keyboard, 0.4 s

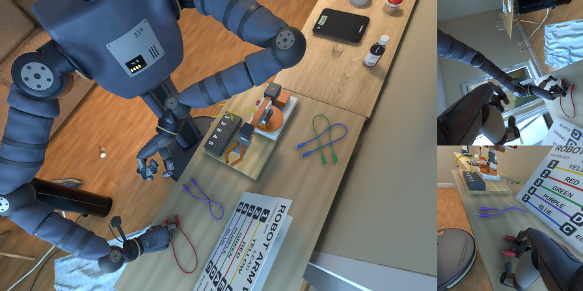R -341 868 46, -6 93 37, 99 0 16, 14, tips 17 26 106, 18 67 107, 6 43 74, -10 40 66, -22 39 59. L -275 617 156, 13 42 -90, 99 -1 14, 15, tips 17 -26 106, 17 -68 107, 6 -43 74, -10 -40 66, -21 -39 60. Base. Camera 869, -15 91 38, 99 16 0

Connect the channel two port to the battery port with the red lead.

R> a6 f4 s1 x1
